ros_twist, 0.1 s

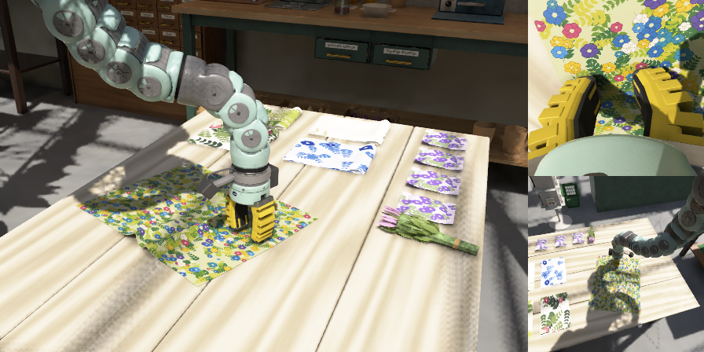R 525 -50 21, 0 1 -100, -38 93 1, 32. Camera 233 -797 513, 35 83 -44, 92 -39 2

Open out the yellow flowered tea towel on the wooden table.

twist: {linear: {x: 0.003, y: -0.001, z: -0.027}, angular: {x: 0.00, y: 0.00, z: 0.00}}
gripper: {position: 0.030}
